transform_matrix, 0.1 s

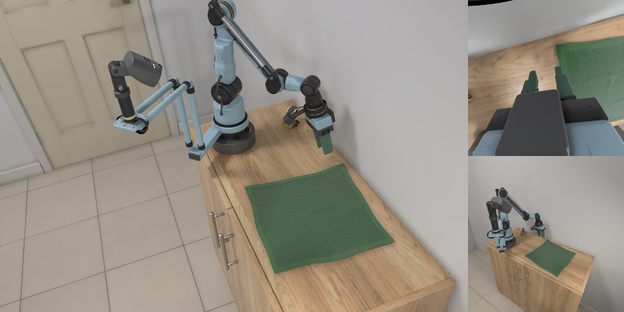R 326 -2 61, 22 1 -98, 65 -74 14, 36. Camera 606 -1028 910, -40 66 -63, 89 44 -10
matrix: 0.725 0.652 0.221 0.326 0.668 -0.744 0.007 -0.002 0.169 0.143 -0.975 0.061; gripper: 0.036

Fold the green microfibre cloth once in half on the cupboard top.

matrix: 0.756 0.618 0.216 0.353 0.635 -0.773 -0.009 -0.029 0.161 0.144 -0.976 0.037
